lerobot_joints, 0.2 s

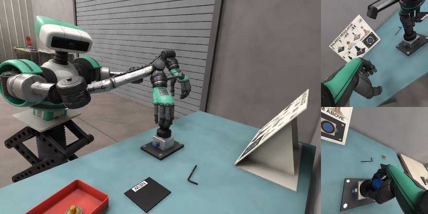R joints 104 8 -71 58 41 -111 90, 677 -95 117, 0 0 -100, 58 -82 0, 28, tips 15 26 124, 21 69 125, 4 70 125, -13 63 121, -28 65 109. L joints 98 39 -55 79 73 -82 7, 660 175 163, 0 0 -100, -88 47 0, 45, tips 15 -17 125, 21 -76 126, 4 -76 125, -12 -76 122, -28 -79 109. Torso joints 155. Camera 849 -761 399, -27 91 -31, 95 31 7
{"right_j1.pos": 104.4, "right_j2.pos": 8.1, "right_j3.pos": -70.7, "right_j4.pos": 57.8, "right_j5.pos": 40.7, "right_j6.pos": -110.9, "right_j7.pos": 90.2, "right_grip.pos": 30, "right_thumb_x.pos": 15.2, "right_thumb_y.pos": 25.7, "right_thumb_z.pos": 124.1, "right_index_x.pos": 20.8, "right_index_y.pos": 68.6, "right_index_z.pos": 125.5, "right_middle_x.pos": 4.1, "right_middle_y.pos": 69.6, "right_middle_z.pos": 125.2, "right_ring_x.pos": -12.5, "right_ring_y.pos": 63.0, "right_ring_z.pos": 121.3, "right_little_x.pos": -27.9, "right_little_y.pos": 65.0, "right_little_z.pos": 109.4, "left_j1.pos": 98.1, "left_j2.pos": 38.5, "left_j3.pos": -55.4, "left_j4.pos": 79.0, "left_j5.pos": 73.4, "left_j6.pos": -82.4, "left_j7.pos": 7.1, "left_grip.pos": 46, "left_thumb_x.pos": 15.2, "left_thumb_y.pos": -16.7, "left_thumb_z.pos": 124.5, "left_index_x.pos": 21.3, "left_index_y.pos": -76.2, "left_index_z.pos": 125.6, "left_middle_x.pos": 4.2, "left_middle_y.pos": -76.3, "left_middle_z.pos": 125.2, "left_ring_x.pos": -12.5, "left_ring_y.pos": -76.4, "left_ring_z.pos": 121.8, "left_little_x.pos": -27.7, "left_little_y.pos": -79.2, "left_little_z.pos": 108.7, "t1.pos": 155.2}

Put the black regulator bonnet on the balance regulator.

{"right_j1.pos": 104.4, "right_j2.pos": 8.0, "right_j3.pos": -70.7, "right_j4.pos": 57.6, "right_j5.pos": 40.7, "right_j6.pos": -110.8, "right_j7.pos": 90.0, "right_grip.pos": 31, "right_thumb_x.pos": 15.3, "right_thumb_y.pos": 24.5, "right_thumb_z.pos": 124.2, "right_index_x.pos": 20.9, "right_index_y.pos": 69.8, "right_index_z.pos": 125.5, "right_middle_x.pos": 3.9, "right_middle_y.pos": 70.6, "right_middle_z.pos": 125.3, "right_ring_x.pos": -12.5, "right_ring_y.pos": 64.5, "right_ring_z.pos": 121.3, "right_little_x.pos": -27.9, "right_little_y.pos": 66.5, "right_little_z.pos": 109.4, "left_j1.pos": 98.1, "left_j2.pos": 38.5, "left_j3.pos": -55.4, "left_j4.pos": 78.9, "left_j5.pos": 73.4, "left_j6.pos": -82.4, "left_j7.pos": 7.1, "left_grip.pos": 47, "left_thumb_x.pos": 15.4, "left_thumb_y.pos": -16.8, "left_thumb_z.pos": 124.5, "left_index_x.pos": 21.3, "left_index_y.pos": -76.2, "left_index_z.pos": 125.5, "left_middle_x.pos": 4.2, "left_middle_y.pos": -76.3, "left_middle_z.pos": 125.2, "left_ring_x.pos": -12.5, "left_ring_y.pos": -76.5, "left_ring_z.pos": 121.8, "left_little_x.pos": -27.7, "left_little_y.pos": -79.2, "left_little_z.pos": 108.7, "t1.pos": 155.2}
